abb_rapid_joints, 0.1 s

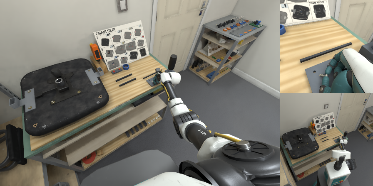R joints 31 18 60 30 -46 28, 640 -349 20, 27 47 -84, 86 -51 0, 0, tips 18 35 106, 19 55 108, 6 44 65, -10 41 58, -22 41 53. Torso joints 381. Base. Head -20 50. Camera 73 -31 677, 59 -22 -78, -34 -94 0
MoveAbsJ [31.0,17.7,60.5,29.6,-45.6,27.6], vmax, fine, tool0;
g_MoveTo 0.0;
Set_thumb [17.8,34.9,105.6];
Set_index [18.7,55.4,107.5];
Set_middle [6.4,43.7,64.7];
Set_ring [-9.6,40.8,58.0];
Set_little [-21.7,40.9,52.5];
Set_torso [380.8];
Set_base [0.0,0.0,0.0];
Set_head [-19.9,50.0];

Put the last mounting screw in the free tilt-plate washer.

MoveAbsJ [30.8,17.8,61.4,29.4,-46.1,28.0], vmax, fine, tool0;
Set_thumb [17.8,35.9,105.6];
Set_index [18.7,53.4,106.4];
Set_middle [6.4,44.6,66.0];
Set_ring [-10.6,41.6,58.2];
Set_little [-20.7,40.9,53.6];
